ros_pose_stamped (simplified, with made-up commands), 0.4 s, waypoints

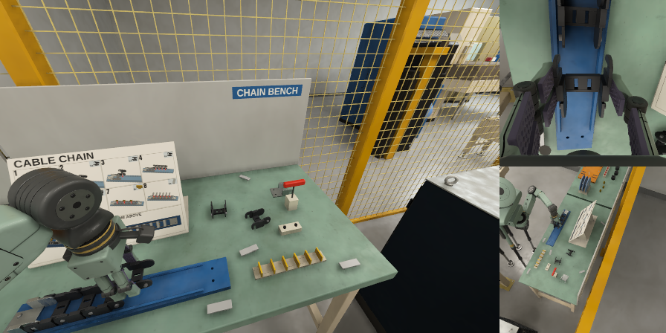R 533 142 96, 12 -1 -99, 99 -5 12, 55. Base. Head -20 31. Camera 240 -31 502, 80 -29 -52, -34 -94 0
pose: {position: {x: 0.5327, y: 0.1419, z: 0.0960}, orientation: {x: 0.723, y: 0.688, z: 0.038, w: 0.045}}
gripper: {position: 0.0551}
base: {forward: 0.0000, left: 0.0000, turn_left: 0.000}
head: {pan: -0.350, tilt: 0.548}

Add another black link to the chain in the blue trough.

pose: {position: {x: 0.5319, y: 0.1623, z: 0.0829}, orientation: {x: 0.742, y: 0.668, z: 0.042, w: 0.044}}
gripper: {position: 0.0453}
